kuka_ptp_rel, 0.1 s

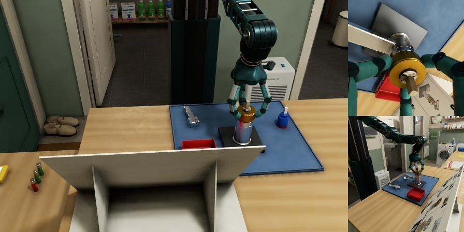R joints 1 55 30 3 -113 4, 613 -1 1012, 20 0 -98, 98 -8 20, 47, tips 0 -31 151, 28 16 152, -28 16 151. Torso joints 844. Base. Camera 1336 -332 1546, -80 13 -58, 16 99 0

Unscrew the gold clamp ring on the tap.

PTP_REL {A1 -0.60, A2 -0.52, A3 1.16, A4 -5.92, A5 1.15, A6 -12.95}
GRIP(31.7)
